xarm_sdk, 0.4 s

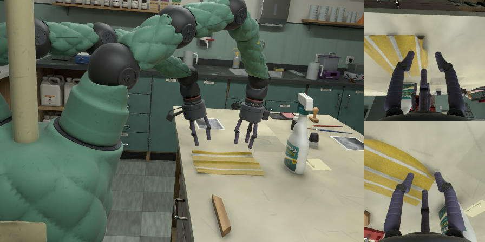R 444 -627 60, 4 8 -100, 87 -50 -1, 51. L 449 -459 61, 3 -27 -96, 87 48 -11, 51. Camera -775 -280 498, 95 -8 -29, -6 -100 7
right.set_servo_cartesian([444.1, -627.2, 60.3, -179.4, -5.0, 60.0])
right.set_gripper_position(425)
left.set_servo_cartesian([449.1, -459.4, 60.7, -173.7, 14.7, 120.4])
left.set_gripper_position(425)

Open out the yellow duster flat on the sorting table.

right.set_servo_cartesian([427.0, -626.6, 89.2, -177.7, -4.5, 59.9])
right.set_gripper_position(440)
left.set_servo_cartesian([420.5, -453.1, 87.8, -173.1, 12.4, 120.6])
left.set_gripper_position(440)
